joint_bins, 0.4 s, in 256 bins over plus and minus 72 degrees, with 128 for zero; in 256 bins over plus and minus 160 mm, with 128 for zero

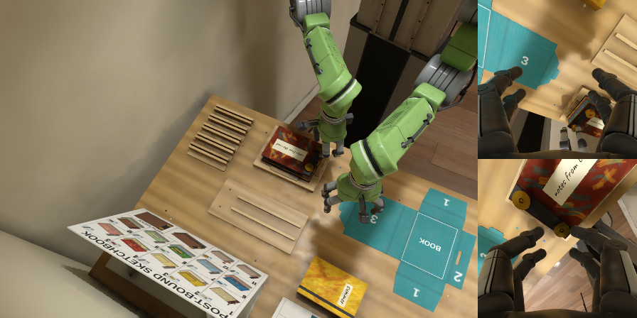R joints -48 -28 48 82 134 128 -49, 295 40 91, 0 0 -100, -64 -77 0, 35, tips 18 -25 147, 18 26 146, -18 25 147, -18 -25 147. L joints -1 -23 47 86 125 141 -106, 414 192 128, 0 0 -100, 61 -79 0, 96, tips 18 56 147, 18 -56 147, -18 -56 147, -18 56 147. Torso joints 847. Base. Camera 779 252 1014, -28 -36 -89, -66 75 -9

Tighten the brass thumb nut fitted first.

130 135 124 126 126 130 152 70 128 128 128 128 128 128 128 128 128 128 128 128 132 126 131 128 127 130 122 255 128 139 128 128 119 128 128 119 128 128 137 128 128 128 128 128
